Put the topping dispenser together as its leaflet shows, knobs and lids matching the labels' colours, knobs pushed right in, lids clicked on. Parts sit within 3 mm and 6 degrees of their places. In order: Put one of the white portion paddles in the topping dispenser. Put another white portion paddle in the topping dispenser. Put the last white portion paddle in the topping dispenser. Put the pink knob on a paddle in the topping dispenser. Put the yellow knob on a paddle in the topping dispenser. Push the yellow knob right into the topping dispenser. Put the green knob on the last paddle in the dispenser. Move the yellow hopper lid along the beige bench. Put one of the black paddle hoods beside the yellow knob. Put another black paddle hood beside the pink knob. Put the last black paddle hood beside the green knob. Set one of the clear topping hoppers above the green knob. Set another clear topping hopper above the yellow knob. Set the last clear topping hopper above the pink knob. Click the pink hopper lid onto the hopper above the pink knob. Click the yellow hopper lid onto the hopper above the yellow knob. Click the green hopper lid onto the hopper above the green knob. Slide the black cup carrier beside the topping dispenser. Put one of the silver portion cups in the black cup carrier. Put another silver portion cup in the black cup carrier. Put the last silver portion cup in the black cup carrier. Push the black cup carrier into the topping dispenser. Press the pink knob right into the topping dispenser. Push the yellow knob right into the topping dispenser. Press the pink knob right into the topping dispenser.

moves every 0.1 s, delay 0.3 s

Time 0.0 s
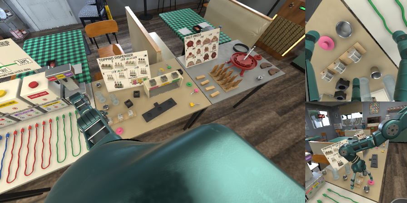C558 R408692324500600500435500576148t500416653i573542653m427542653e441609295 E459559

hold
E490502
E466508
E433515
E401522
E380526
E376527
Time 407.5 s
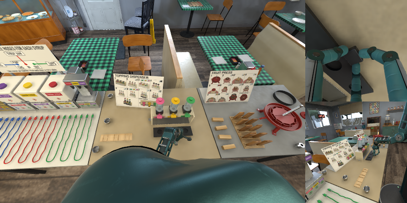C554 R541724323500600500416500446029t500473652i513508648m477513652e499647256 E475555

R499502506504500500500t499518493i495502499m517481489
R499502507504500501500t499518492i495502499m517481489
R500501507504500501500t499518492i495502498m517481489
R500501505503500500500t499518492i495503499m517481489
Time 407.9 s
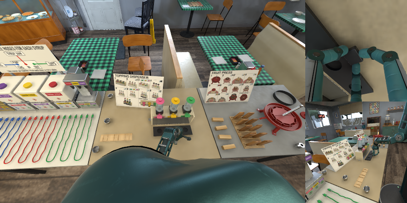C554 R540725325500600504416502446029t500473652i513508648m477513652e499647256 E475555

R499500504502500500500t499518492i495503499m517480489
R499500504502500500500t499518492i495503499m517480489
R500500504t499518492i495503499m517480489
R500500503t499518492i495503499m517480489
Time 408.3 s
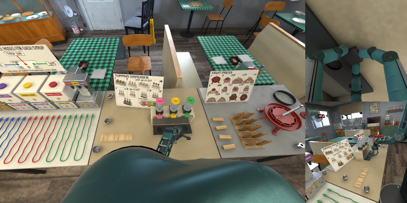C554 R540725327500600509416504446029t500473652i513508648m477513652e499647256 E475555

R500499503t499518492i495503499m517480489
R500499503t499518492i495503499m517480489
R501499503t499518492i495503499m517480489
R500500502t499518492i495503499m517480489
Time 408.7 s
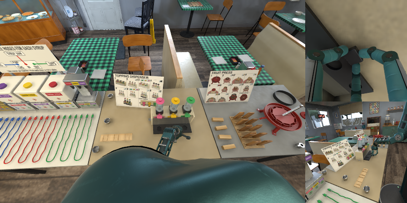C554 R540725329500599510416505446029t500473652i513508648m477513652e499647257 E475555

R500500502t499518492i495503499m517480489
R499499503t499518492i495503499m516480489
R499499503t499517492i495503499m516480489
Rt499517492i495503499m516480489
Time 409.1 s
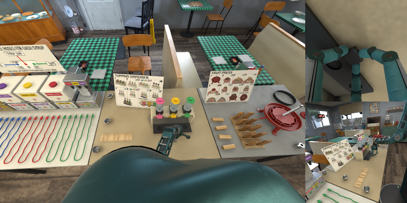C554 R540726330500600510416505446029t500473652i513508648m477513652e500647258 E475555

R500500501t499517493i495503499m516480489
Rt499518493i495503499m516480489
Rt499518493i495503499m516480489
Rt499518493i495503499m516480489
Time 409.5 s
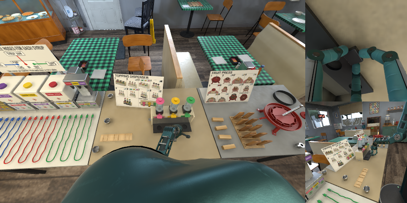C554 R540725331500599510416505446029t500473652i513508648m477513652e500646259 E475555

Rt499518493i495504499m516480489
Rt499518492i495504499m516480489
R499500500t499518492i495504499m516480489
R499500501499500500500t499518492i495504499m516480489
R499499502498500500500t499518492i495504499m516480489
R500499503497500500500t499517493i495504499m516480489
R501500503496500500500t499517493i495504499m516480489
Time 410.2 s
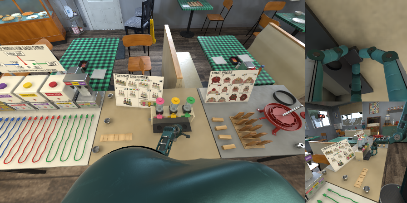C554 R540725331500599510416505446029t500473652i513508648m477513652e500646259 E475555

R501500503496500500500t499517493i495504499m516480489
R500499503497500500500t499517492i494504498m516480489
R500498503498500500500t499517492i494503498m516480489
R500499501498500500500t499517492i494504498m516480489
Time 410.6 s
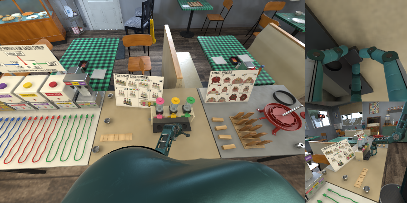C554 R540725332500600506416503446029t500473652i514508649m477513652e501646262 E475555

Rt499517493i494504499m516480489
Rt499517493i494504499m516480489
R500500500t499517493i494504499m516480489
Rt499517493i494504498m516480489
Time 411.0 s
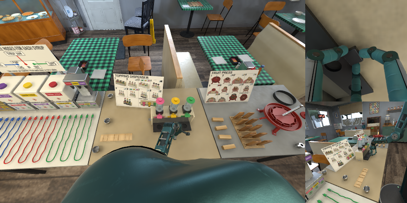C554 R540725333500600502416501446029t500473652i514508648m477513652e502645265 E475555

Rt499517493i494504498m516480489
R500500500t500509497i497502499m509491496
Rt500499500i500500501m501500500
Ri501501500m499500500
Rt500499500i502501500m499501500
Rt500499500i502501500m499501500
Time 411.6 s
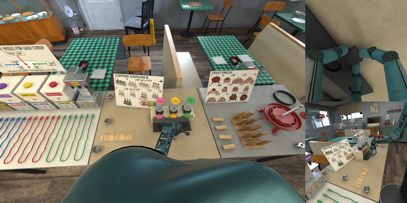C554 R540725333500600502416501446030t500472652i514508648m477513652e502645265 E475555

Rt500498499i503502500m498501499
Rt500494500i510506502m495503500
Rt500494500i512507503
Rt500497501i511506503m497502501
Rt500498501i507504502
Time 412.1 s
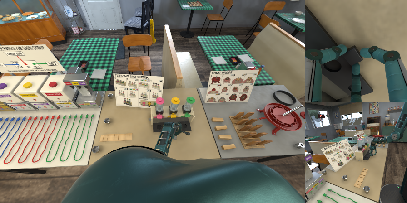C554 R540725333500600502416501446036t500469652i516509649m474515652e502645265 E475555

hold
hold
R500498500
R500496500
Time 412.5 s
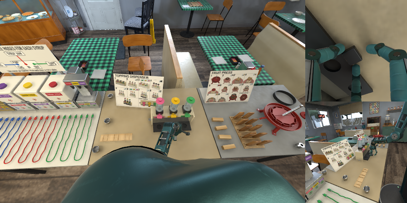C554 R540725333500600502416501446051t500465652i528516652m470517653e502645265 E475555

R500491499
R498487497500499500500t500501500
R492484494500498500500
R484483493501497500500t500500499i502501501m499500500
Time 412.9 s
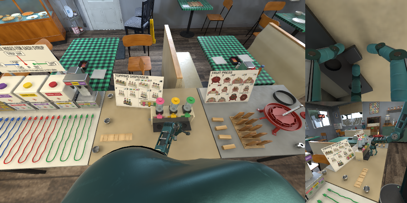C554 R540723333500600502416501446052t500464653i529517652m470517653e502645264 E475555

R474482493502496499500t500499500
R466482493503494499500i502501500m499501500
R461483492503493499500
R459485492503493500500m499501500
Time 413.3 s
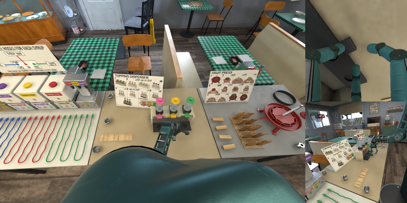C554 R535717331500600503418502443052t500465652i530517653m470517653e499646259 E475555

R459488492503492501500
R458491493503490502500t500499500i501501500
R457495496503489503500
R456497498502489504500m499500500
